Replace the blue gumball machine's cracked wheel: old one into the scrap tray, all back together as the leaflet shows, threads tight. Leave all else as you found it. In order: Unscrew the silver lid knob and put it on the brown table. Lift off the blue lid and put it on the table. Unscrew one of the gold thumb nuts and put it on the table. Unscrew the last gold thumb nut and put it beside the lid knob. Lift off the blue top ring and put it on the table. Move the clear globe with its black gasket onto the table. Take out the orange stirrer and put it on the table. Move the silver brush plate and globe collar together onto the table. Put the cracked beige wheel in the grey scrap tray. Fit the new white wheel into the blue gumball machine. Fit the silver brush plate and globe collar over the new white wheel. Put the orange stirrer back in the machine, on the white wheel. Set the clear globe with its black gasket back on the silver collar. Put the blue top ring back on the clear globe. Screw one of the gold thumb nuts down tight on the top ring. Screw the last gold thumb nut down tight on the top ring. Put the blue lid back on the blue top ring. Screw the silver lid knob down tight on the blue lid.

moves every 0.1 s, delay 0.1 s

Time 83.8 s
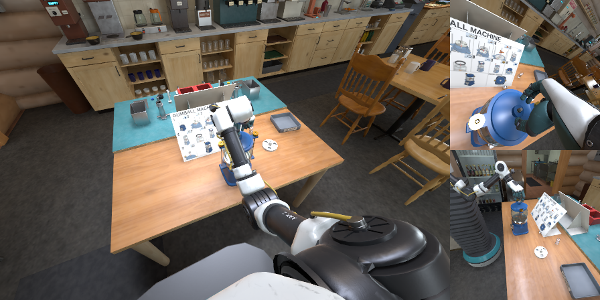C547 R517627389499600500532500595039t515520624i524573625m506574625r490540566l479539559e526617297 E475548

hold
R499498498500500500500
hold
Rt500502500i500498500m500498500
Rt500508500i500493500m500492500
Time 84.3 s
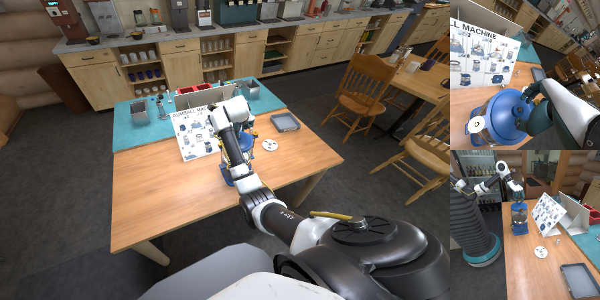C547 R517628389500600500536500593039t515520624i524573625m506574625r490540566l479539559e524617298 E475548

R499498499500499500500t500506500i500498500m500498500
R500498499500498500500t500505500i500495500m500495500
R500498499500498500500t500503500i500495500m500495500
R500498498500498500500i500495500m500495500
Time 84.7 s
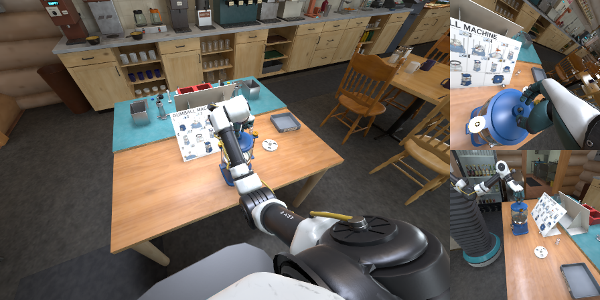C547 R517627389500600500535500594029t515526624i524569625m506569625r490540566l479539559e525617298 E475548

R499498498500497500500t500503500i500496500m500496500
R499498498500482500500t500503500
R499499499500461500500t500505499i500497499m500497499
R500499499500445500500t500499500i500499500m500499500
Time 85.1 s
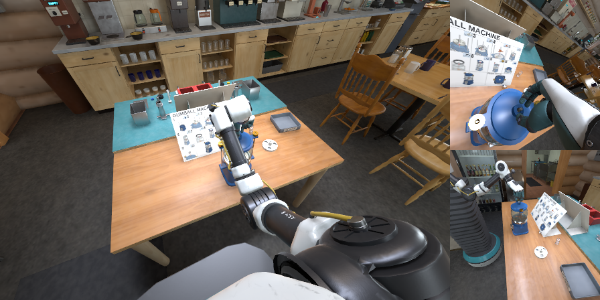C547 R517627389500600499526501597020t515529624i524563625m506564625r490540566l479539559e527618297 E475548

R501497498500440500500t500503499i500498499m500498499
R500497498500439501500t500509498i499495499m500496499r500501498l500500498
R499497498500439501500t501516495i499492498m500493497r500500497
R498497499500437501500t501513496r500500497l501500497
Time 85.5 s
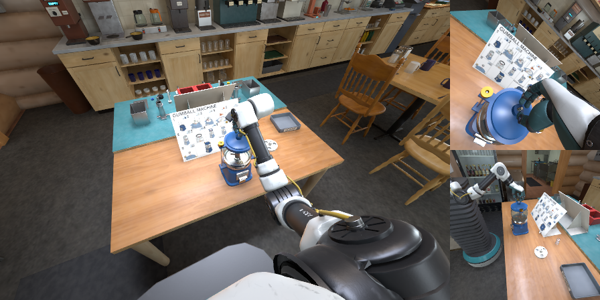C547 R517628389501600499453502588013t515532623i524561624m506561624r490540566l479539559e546616301 E475548

R499497499500437501500t499492503i501505502m500505502r500500502l500500502
R499497499500439502500i501508502m500507503r500500502l500500502
R500497500500442502500t499488504
R499497500500446501500r500500501
